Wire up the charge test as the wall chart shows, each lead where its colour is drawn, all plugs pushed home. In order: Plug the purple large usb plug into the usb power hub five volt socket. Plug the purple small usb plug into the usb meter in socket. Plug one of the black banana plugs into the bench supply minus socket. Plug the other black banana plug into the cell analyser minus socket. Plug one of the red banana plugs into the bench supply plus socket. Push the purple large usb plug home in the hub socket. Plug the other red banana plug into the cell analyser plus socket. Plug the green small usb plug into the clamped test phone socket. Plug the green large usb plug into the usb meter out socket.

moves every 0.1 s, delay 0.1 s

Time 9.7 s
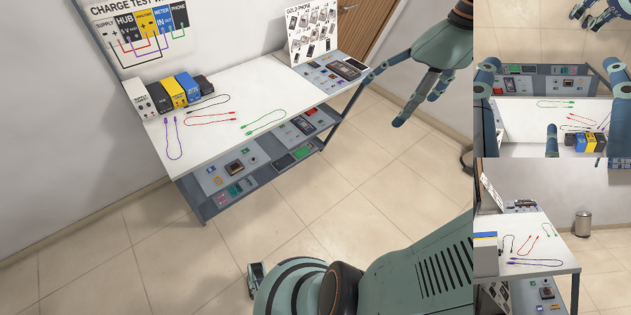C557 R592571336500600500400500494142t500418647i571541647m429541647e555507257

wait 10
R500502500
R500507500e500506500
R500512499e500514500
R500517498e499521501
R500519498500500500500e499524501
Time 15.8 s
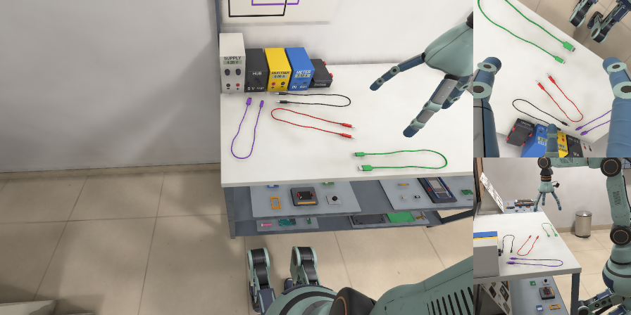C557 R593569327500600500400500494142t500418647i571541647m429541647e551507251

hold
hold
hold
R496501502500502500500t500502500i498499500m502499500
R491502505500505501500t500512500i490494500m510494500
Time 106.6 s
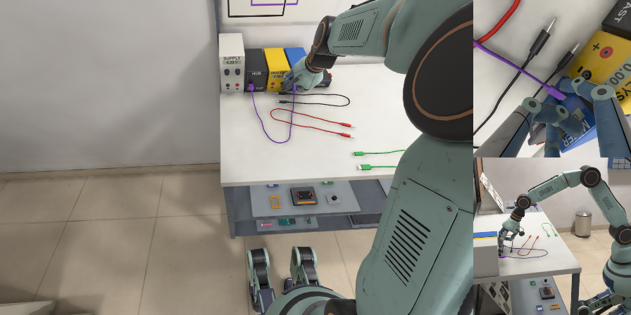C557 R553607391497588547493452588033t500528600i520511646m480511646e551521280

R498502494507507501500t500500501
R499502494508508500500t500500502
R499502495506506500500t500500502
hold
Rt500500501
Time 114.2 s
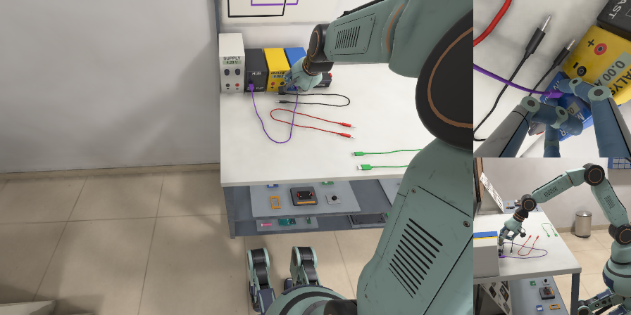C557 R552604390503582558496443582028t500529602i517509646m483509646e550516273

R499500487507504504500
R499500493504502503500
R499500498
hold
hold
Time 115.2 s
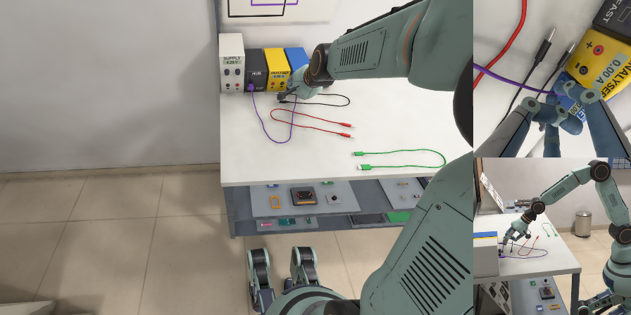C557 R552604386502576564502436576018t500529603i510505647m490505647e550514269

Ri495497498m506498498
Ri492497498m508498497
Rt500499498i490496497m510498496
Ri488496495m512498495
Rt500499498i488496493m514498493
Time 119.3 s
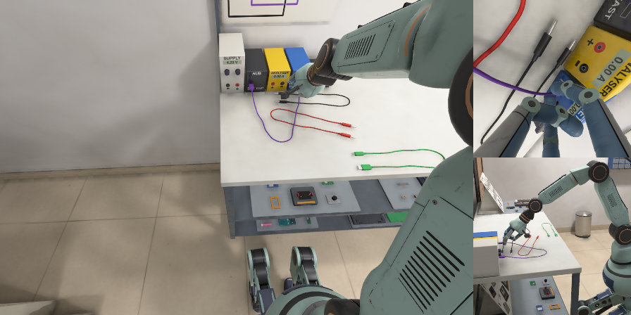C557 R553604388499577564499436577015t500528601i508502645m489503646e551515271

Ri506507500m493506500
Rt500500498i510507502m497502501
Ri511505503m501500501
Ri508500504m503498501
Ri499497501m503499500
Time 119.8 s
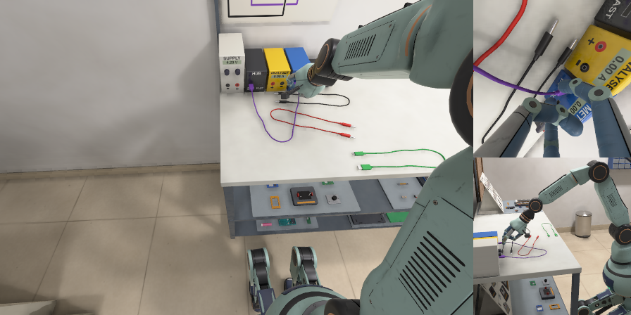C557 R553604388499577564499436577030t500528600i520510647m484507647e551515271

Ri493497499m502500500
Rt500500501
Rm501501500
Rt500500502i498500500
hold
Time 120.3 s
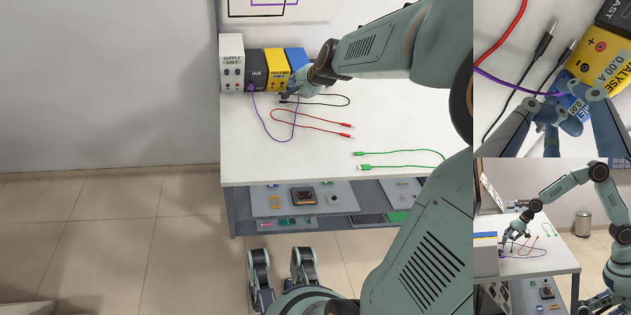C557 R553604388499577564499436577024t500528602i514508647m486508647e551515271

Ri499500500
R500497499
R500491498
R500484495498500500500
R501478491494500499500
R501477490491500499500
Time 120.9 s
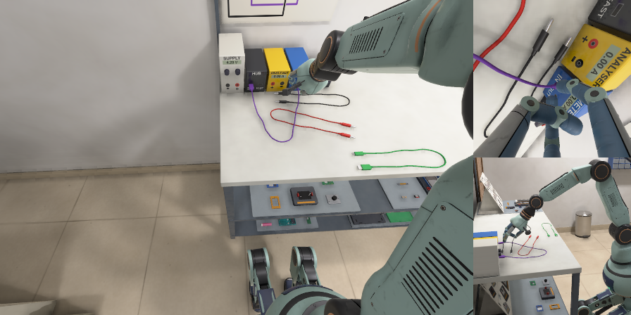C557 R554598385499579561499439579024t500528602i514508647m486508647e551513267

R500483491491500500500
R499490494493500500500
hold
hold
hold
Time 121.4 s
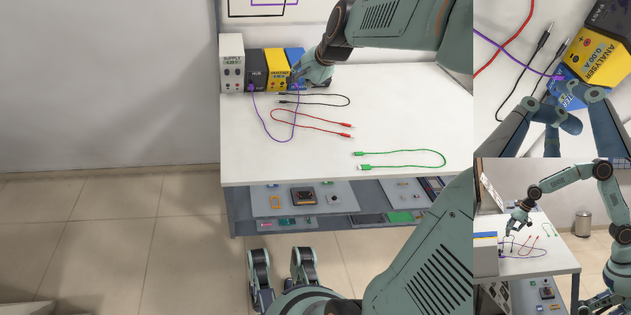C557 R553593382499585553499447585024t500528602i514508647m486508647e551513266

hold
R500500500500497500500t500476524i496498486m501500490
R500500499499494500500t500455529i504503489m497502487
R499499499498491500500t500459525
R497499499498488500500t500476510i505503496m496502495
R497499499498485500500t500491503
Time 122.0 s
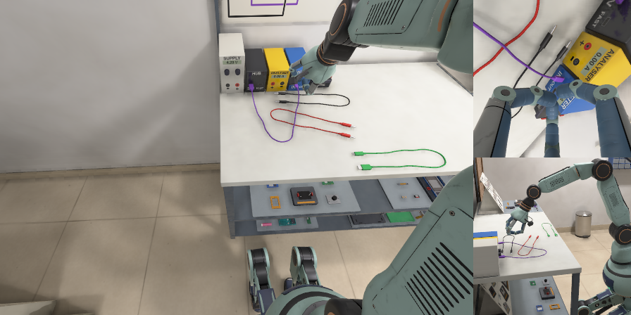C557 R553593382494586551489448585016t500487632i516509636m485509634e551513267

R497499499497483500500t500497500m500500499
R497499499497481499500
R497499499497481499500
R496499499497482499500
R496500499497482498500
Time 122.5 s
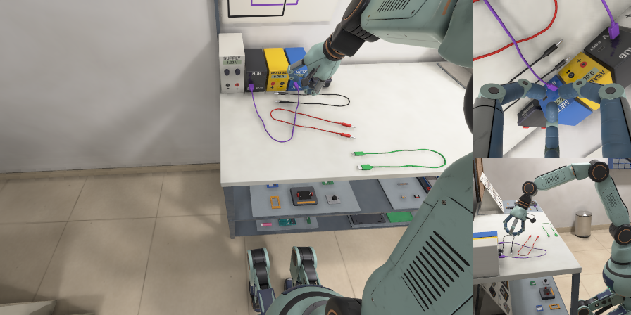C557 R551592381481588543464453580020t500482633i516509633m485509633e553515270

R497501499497482498500
R497502499497481498500
R497502499498481499500
R496503500498482498500
R496504500498482498500
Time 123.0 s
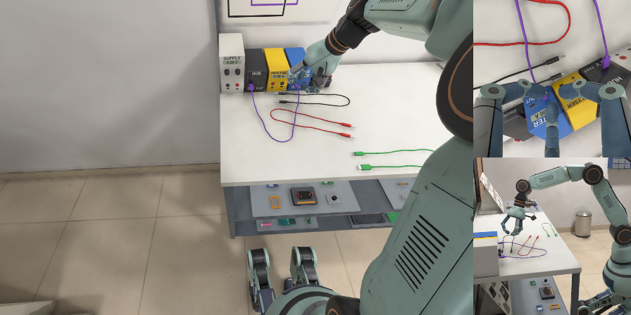C557 R548593380470591529434458563020t500482632i516509633m485509633e555519278

R496506500498482498500
R497507500498482497500
R496507499498482497500
R496507499499482498500
R496508499499482497500
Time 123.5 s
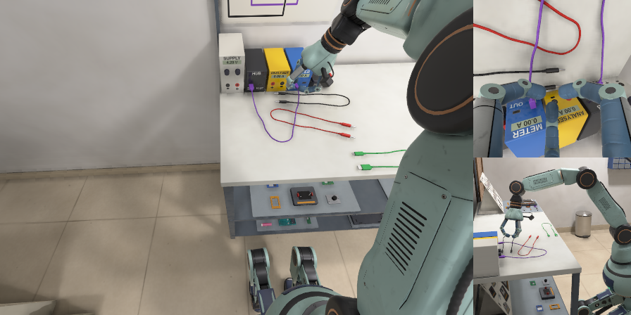C557 R546596379467593515415464538020t500482632i516509633m485509633e555525285

R496508500499482497500
R496508500499482497500
R496508500500484497500
R496507500500486498500
R497505500500490498500
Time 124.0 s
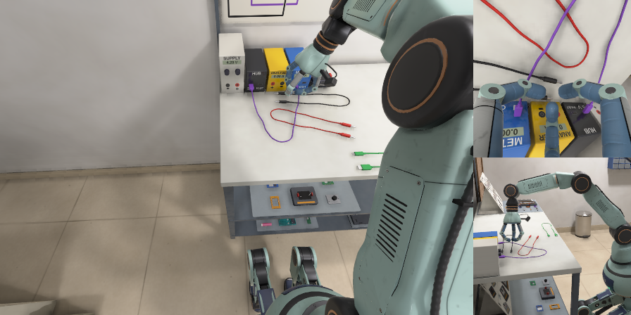C557 R544600379469595504406469511020t500482632i516509633m485509633e555529290

R499504500500494499500
R499501500500497500500
R500500500
hold
hold
Rt500507507
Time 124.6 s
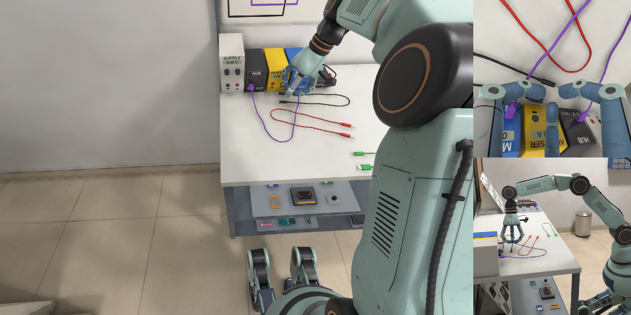C557 R543602379470595500405470500020t500482632i516509633m485509633e555531292

Rt500512502
Rt500519492
Rt500520488
Rt500519487
Rt500517485
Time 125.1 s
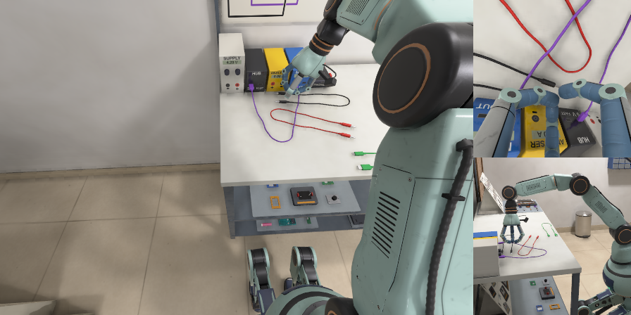C557 R543602379470595500405470501011t500504627i516509633m485509633e555531292

Rt500516484
Rt500514483
Rt500510486
hold
hold
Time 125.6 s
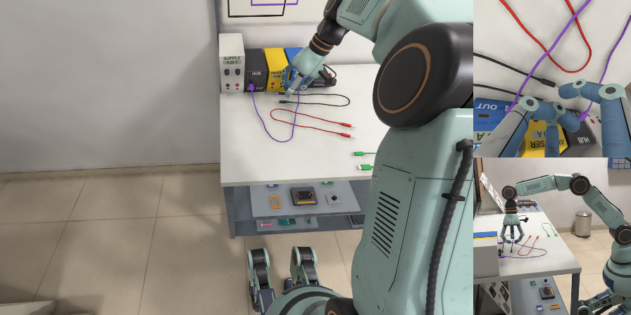C557 R543602379470595500405470501026t500527602i516509633m485509633e555531292

R500504501
R500510502
R500516503500499499500t500501501
R500520504
R500519503
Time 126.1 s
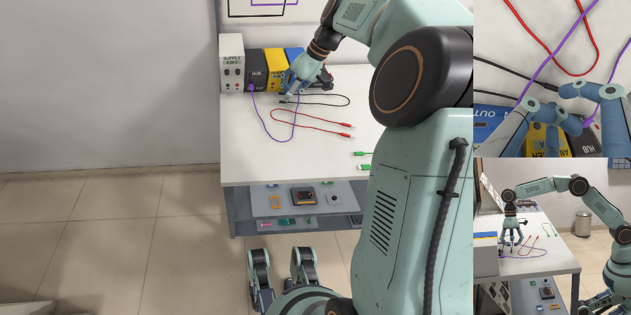C557 R543608380471596500404471500027t500529602i516509633m485509633e554533295

R500515501
R500511500t500499498
R500507500
R500503500
R500501500
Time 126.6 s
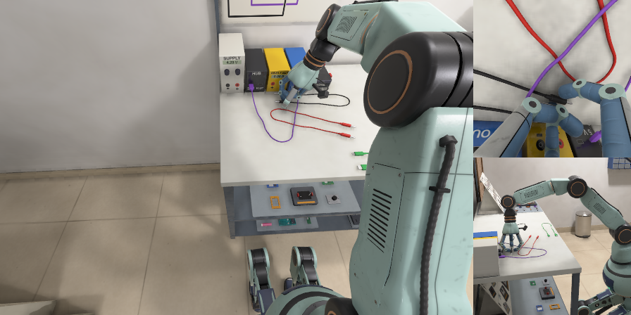C557 R543613380471596500404471500026t500528600i516509633m485509633e555534296

hold
Rt500500501
Ri493496502m507496502
Rt500500502i492495499m508495499
Ri488493491m512493491
Ri488493490m512493490
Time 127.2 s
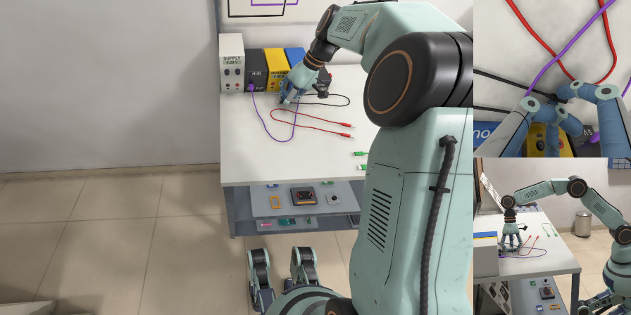C557 R543613380471596500404471500019t500528602i511506634m489506634e555534296

Rt500500498i487495490m513495490
Ri486498489m514498489
Ri485501489m516501489
hold
hold
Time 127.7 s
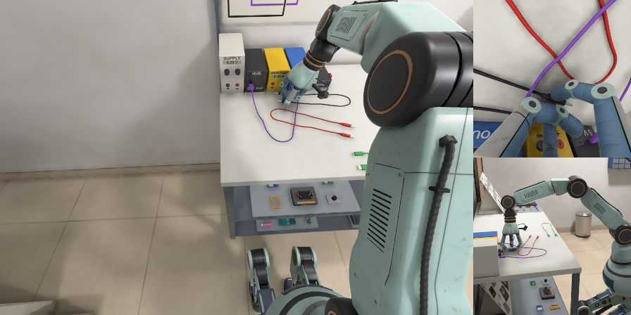C557 R543613380471596500404471500016t500528600i510502630m490501630e555534296

hold
R500496500
R500491500
R500489500
R500490500
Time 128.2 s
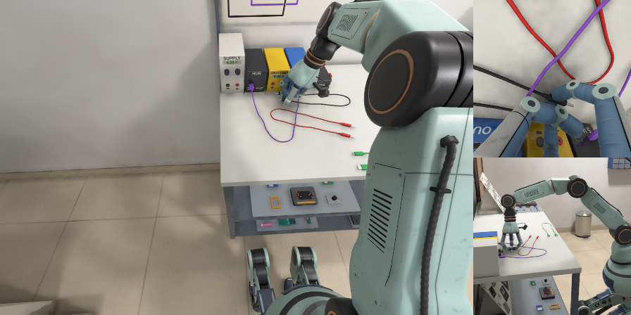C557 R543612380471596500404471500016t500528600i510503630m491503630e554534295

R500494500
hold
hold
hold
R496498497
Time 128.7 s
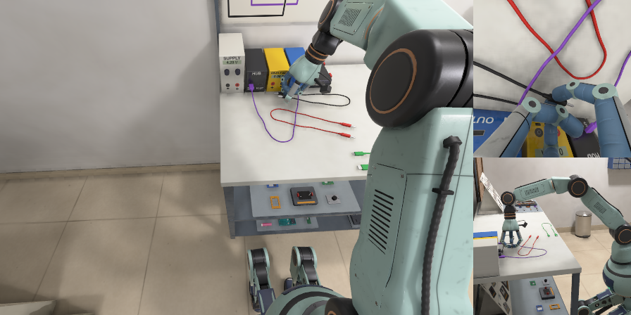C557 R543609380471596500404471500016t500528600i510503630m491503630e554533295

R490496494500500501500
R484493489
R479492484499500501500
R473491480499503501500
R467492478500506502500
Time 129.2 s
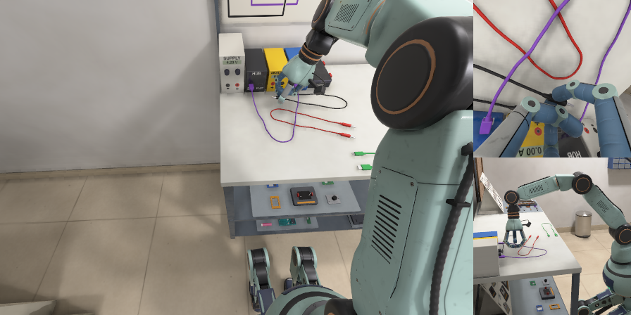C557 R534605373470595500405470502016t500528600i510503630m491503630e551527288

R464493478500510502500
R462495478500514501500
R462497478500516501500
R462498478500517502500
R465499482500517502500
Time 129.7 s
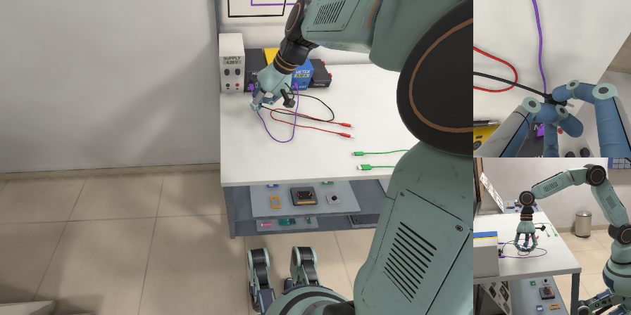C557 R513603362468594509409467526016t500528600i510503630m491503630e546517274

R468499486500517501500
R473498491500518501500
R478498495500519502500
R482500499500518502500
R484501502501518501500
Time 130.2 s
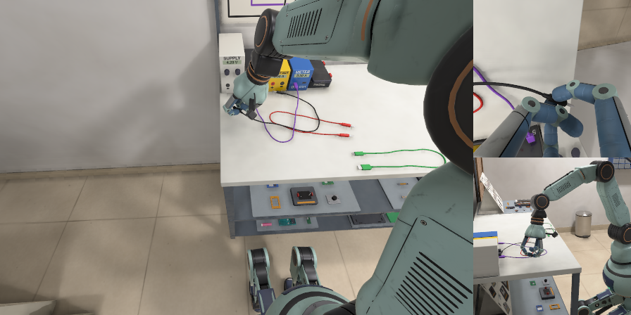C557 R499602358471594520424465555016t500528600i510503630m491503630e543514268

R487501505501518501500
R489500507501518501500
R490501509500518501500
R491501510500518500500
R492502512500519500500
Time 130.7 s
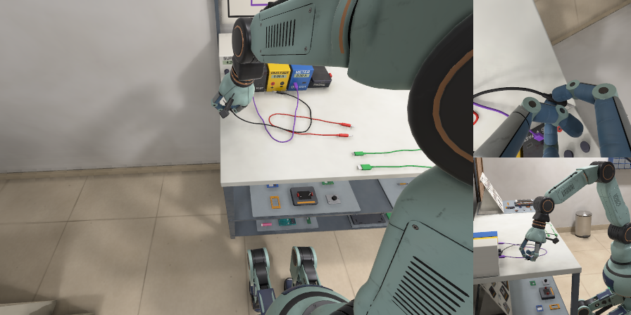C557 R493603362479593529447464577016t500528600i510503630m491503630e540515269

R492502514500518501500
R494503517500518501500
R496503520500518502500
R498505524499517502500
R500507526498515502500
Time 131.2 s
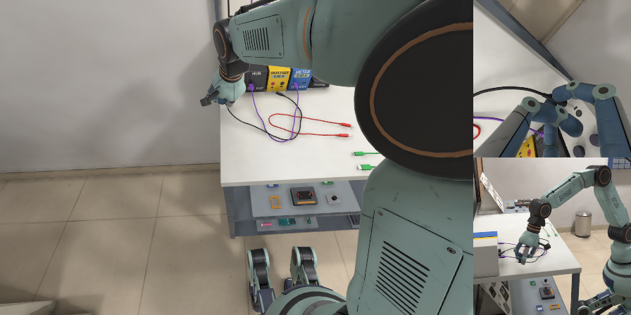C557 R491605372488593533477464591016t500528600i510503630m491503630e535520277

R500508524498513502500
R500506519499511502500
R500503513500507502500
R500501509500504501500
R500501505
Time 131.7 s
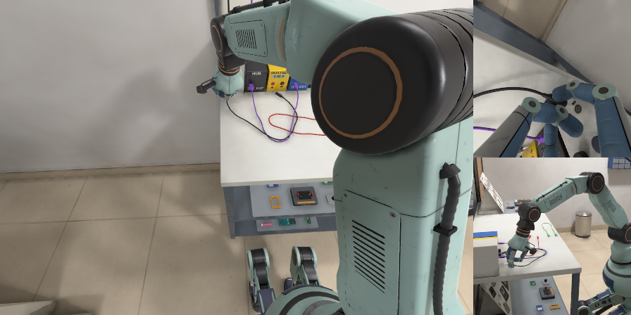C557 R491607382490594533494466594016t500528600i510503630m491503630e532527285

R500500502500501500500
hold
hold
R502502502
R503503505
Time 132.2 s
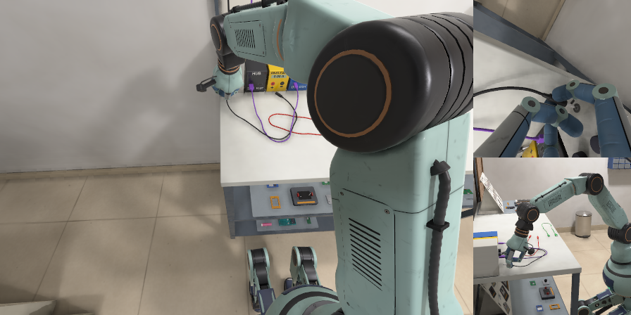C557 R491608383491594533495466594016t500528600i510503630m491503630e532527286

R503503507
R503503507
R502502506
R501501504
R501501503
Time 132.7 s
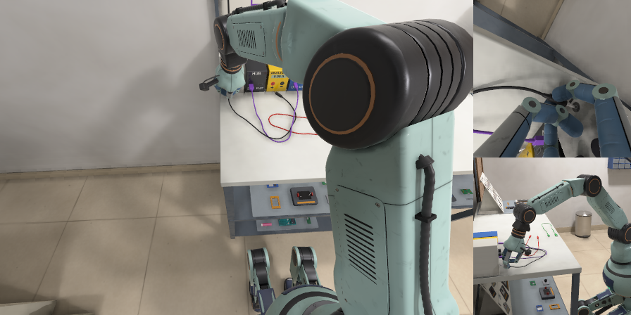C557 R493609386491594533495467594016t500528600i510503630m491503630e532529288

R501501503
R500500503
R499499503
hold
hold
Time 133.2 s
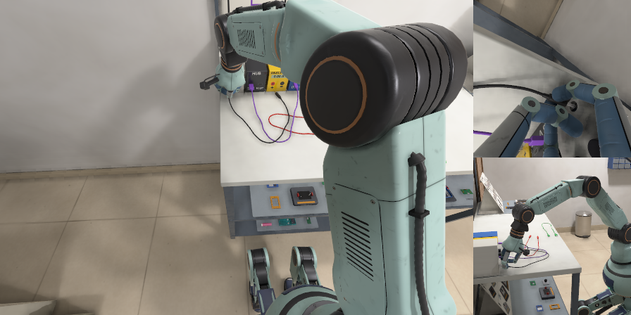C557 R493609387491594533495467594016t500528600i510503630m491503630e532530289

R501502498
R501503495
R501503493
R500502494
R499501497
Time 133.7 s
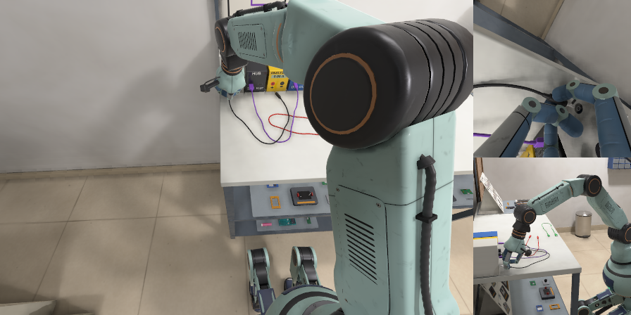C557 R493610385491594533495466594016t500528600i510503630m491503630e532528287

hold
hold
hold
R499498498
R498497496
R497496495
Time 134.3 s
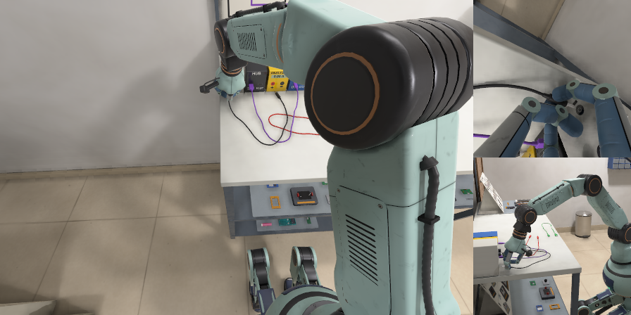C557 R492610384491594533495466594016t500528600i510503630m491503630e532528286

R497496495
hold
hold
R500500500
hold
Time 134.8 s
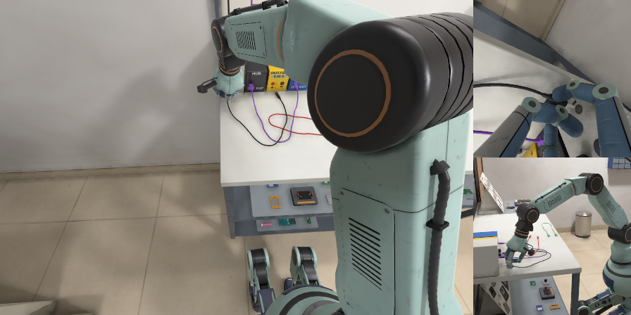C557 R491608382491594533495466594016t500528600i510503630m491503630e532527285

hold
R500500504
R501500507
R502500507
R502500506
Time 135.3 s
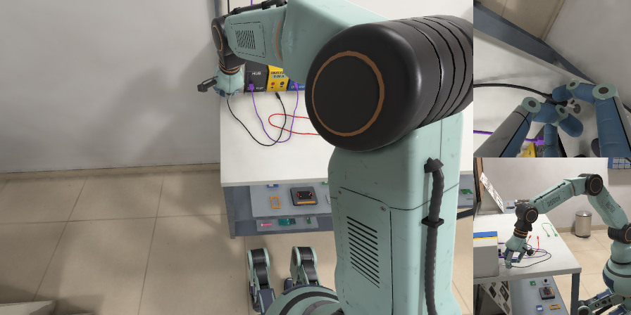C557 R492609384491594533495467594016t500528600i510503630m491503630e532528287

R501501505
R500501504
R500501503
R501501502
R501501503
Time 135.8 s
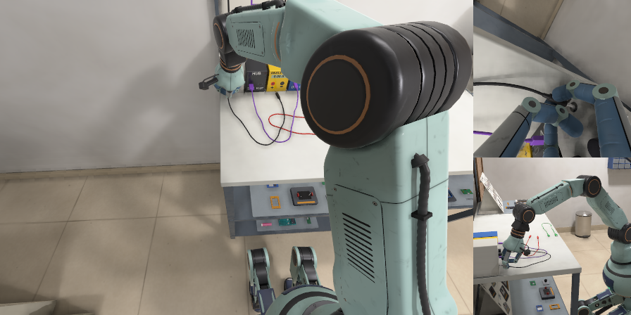C557 R492609387491594533495467594016t500528600i510503630m491503630e532530288

R500500503
hold
hold
R500501498
R501503496
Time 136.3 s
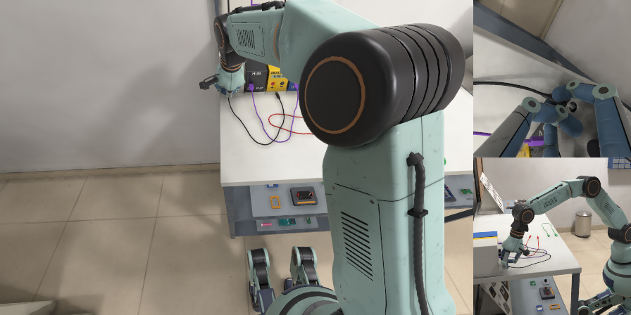C557 R492609387491594533495467594016t500528600i510503630m491503630e532530289

R501503494
R500502494
R499501496
hold
hold
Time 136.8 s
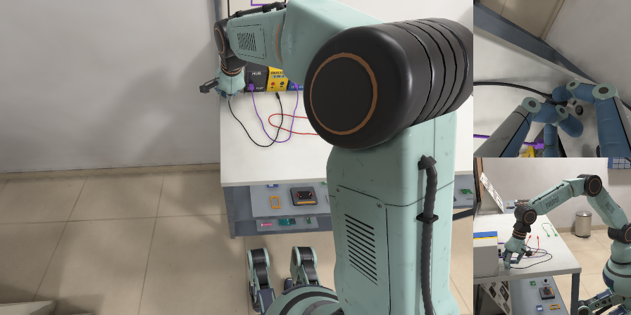C557 R492610385491594533495466594016t500528600i510503630m491503630e532529287

R500497501
R500495502
R500497503
R501500503
R501501503
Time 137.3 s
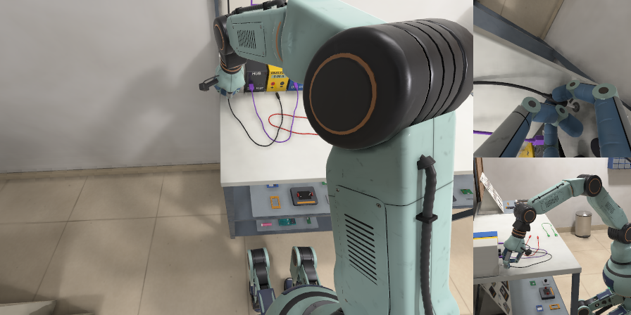C557 R492609386491594533495466594016t500528600i510503630m491503630e532529288

R501501503
R500500503
R500500503
R500500502
hold
